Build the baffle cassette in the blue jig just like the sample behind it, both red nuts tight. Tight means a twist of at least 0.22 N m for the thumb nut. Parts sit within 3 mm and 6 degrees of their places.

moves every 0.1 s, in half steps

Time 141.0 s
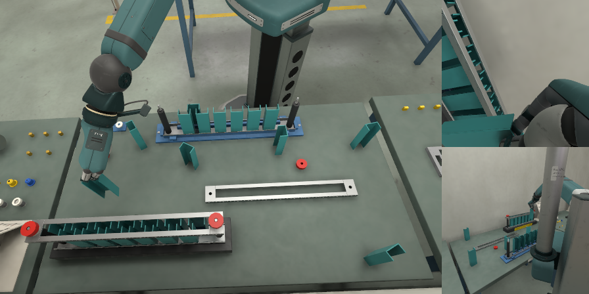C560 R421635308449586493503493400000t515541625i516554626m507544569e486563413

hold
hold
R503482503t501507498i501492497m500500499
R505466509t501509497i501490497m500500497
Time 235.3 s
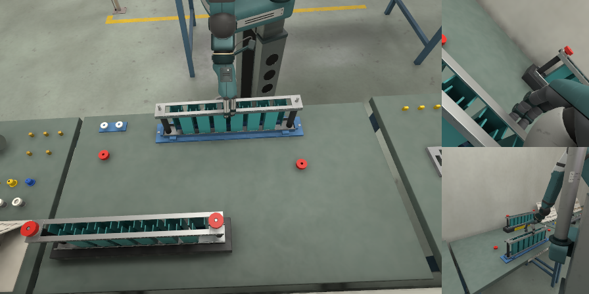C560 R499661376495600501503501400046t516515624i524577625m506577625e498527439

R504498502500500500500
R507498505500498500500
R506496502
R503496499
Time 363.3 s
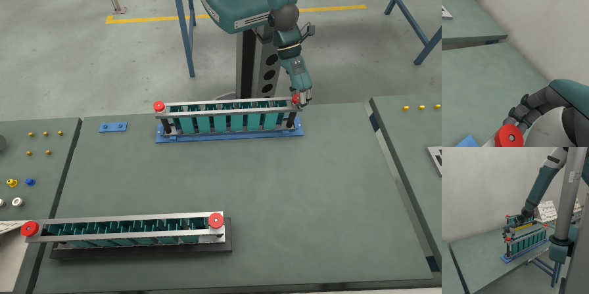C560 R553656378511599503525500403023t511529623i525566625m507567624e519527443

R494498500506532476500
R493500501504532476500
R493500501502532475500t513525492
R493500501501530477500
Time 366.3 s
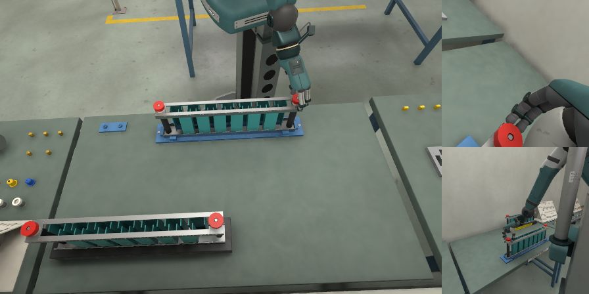C560 R553656378512599503524500403041t515519624i524575625m506575625e519527443

R506498502493470521500
R506498502491470520500
R506500502490470519500
R506500502490468519500
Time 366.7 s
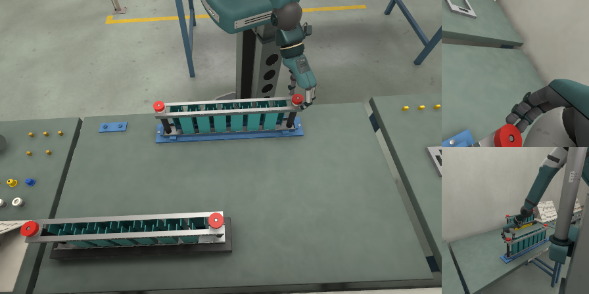C560 R553656378495600497547500412041t515519624i524575625m506575625e520527443

R503500503490470519500
R503500503489470517500
R505502504486470518500
R505502504484470517500
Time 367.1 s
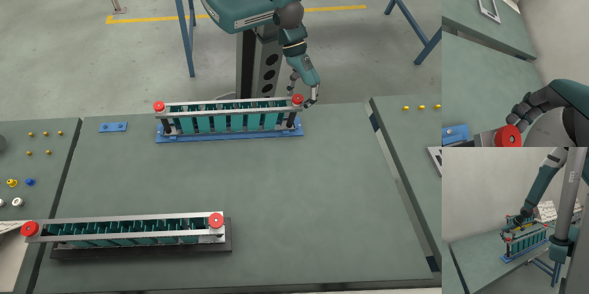C560 R553656378485598488563500423041t515519624i524575625m506575625e521527444

R502500505482470516500
R502500505483474515500
R501500503490484509500
hold
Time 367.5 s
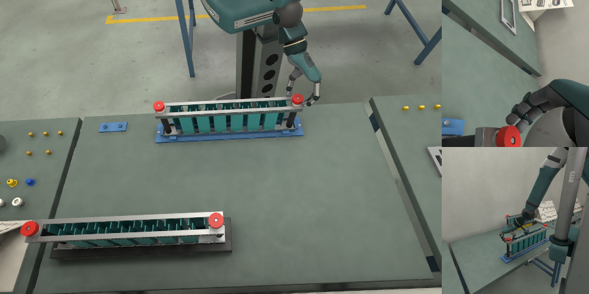C560 R553656378478594473578500437041t515519624i524575625m506575625e522527444

R500500500
R499500502500500500500t501506500i500494500m500495500
Rt501512500i500488500m500488500
Rt500508500i500491500m500492500
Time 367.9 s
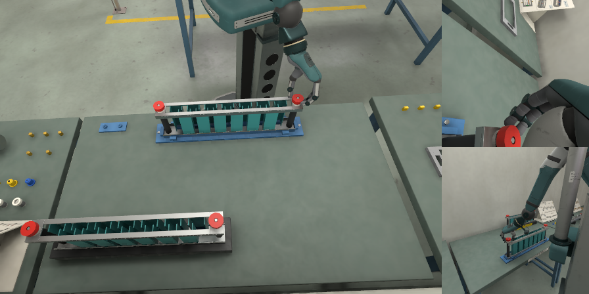C560 R553656378478594472578500438031t515524625i524570626m506570625e522527444

Rt500507498i499497499m500497499
Rt501516495i499494498m500494497
Rt503527490i498489496m499489495
Ri498487496
Rt503527491i498486496m499487495
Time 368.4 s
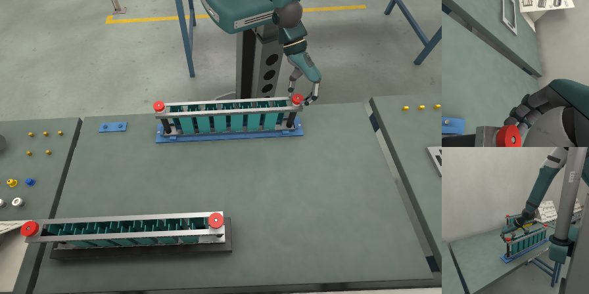C560 R553656378478594472578500438025t514528624i524567625m506568625e522527444

hold
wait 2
R499498497507512494500
R498498495514522487500
R498498495518528484500
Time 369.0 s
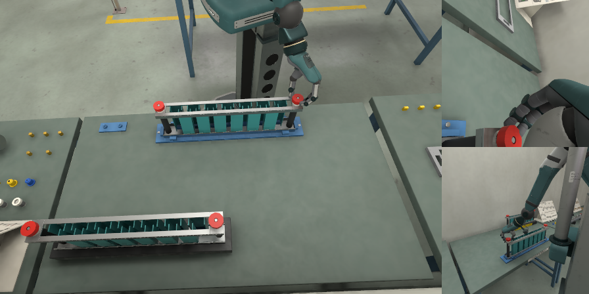C560 R553656378480596479573500432024t513527624i524567625m506567624e522527444

R496498494516530483500
R495496496514532482500t507527490
R493496495514532482500
R493498495512532481500t510528490
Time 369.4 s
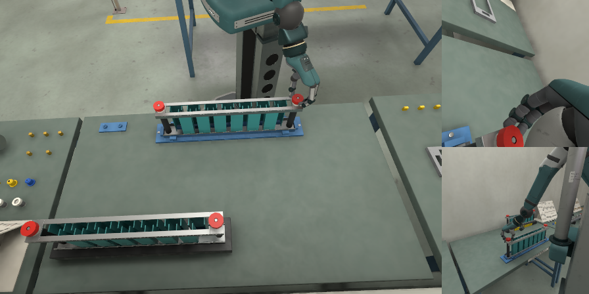C560 R554656378489599493557500418024t510527624i524566625m506568624e521527444

R492498494510532481500
R492498494510532481500
R489498495510530482500
R489498495505520489500t510527490
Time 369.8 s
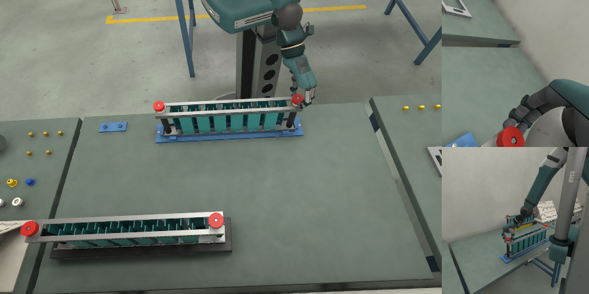C560 R554656378501600501539500408023t511528624i524564625m506568624e520527443

hold
hold
R490500498503514493500t512527490m499486495
R488500497504524484500
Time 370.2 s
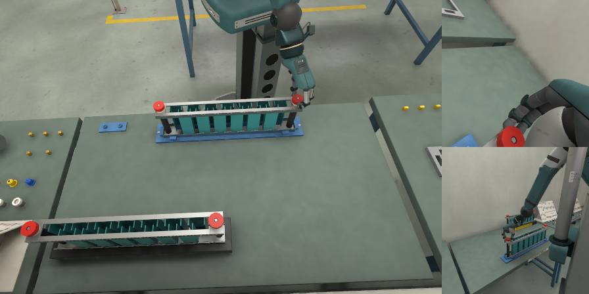C560 R554656378504600501535500407023t511528624i524564625m506569624e520527443

R486500498506530481500
R486500498504530480500
R486500498505530478500
R483500499505530478500
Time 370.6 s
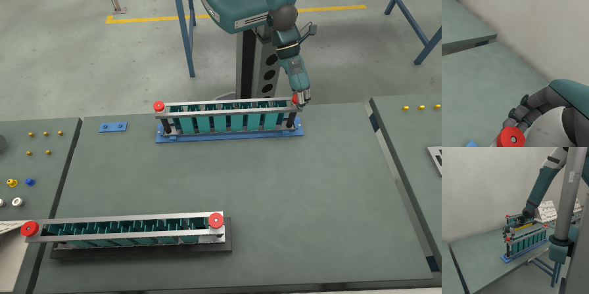C560 R554656378520598502515499401023t512529624i524565625m507569624e519527443

R483502499503530477500t512526490m499484495
R482502501502528479500
R484500502502518486500
R485500500t513526491i497488496
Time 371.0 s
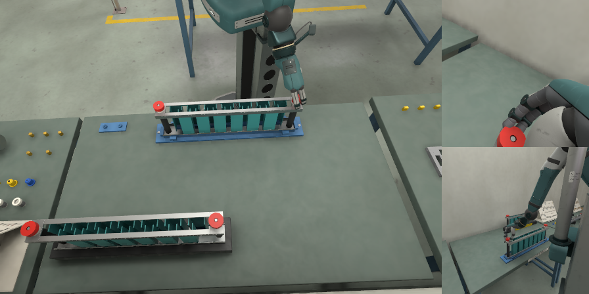C560 R554656378532595499499500400023t512529623i525565625m507570625e519527442

R487500501501504498500
hold
Rt514526490
Rt511520494i497491497m499487496
Rt504507499i499497499m499495499
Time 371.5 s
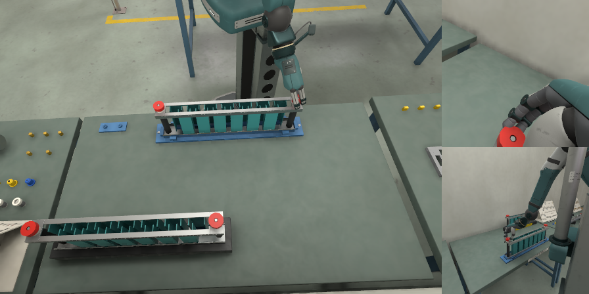C560 R554656378533595499498499400024t513529624i525565625m507570625e519528442

R487500499t499499500i500501500m500501500
Rt499497500i500503500m500503500
Rt499496500i500504500m500505500
Rt501490500i499509500m500509500
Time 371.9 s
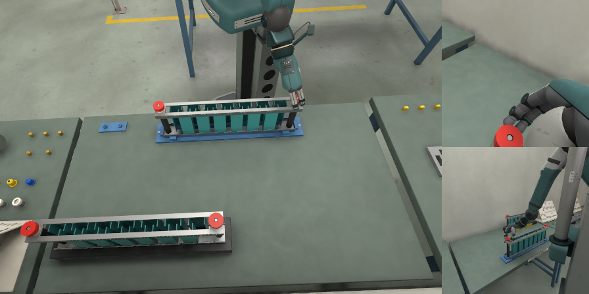C560 R552656378533594499497500400031t513525624i525570626m507573625e518527442

Rt502491500i499509499m500504500
R497500501t502494500i499505500m499500500
Rt501499500
Ri499499500
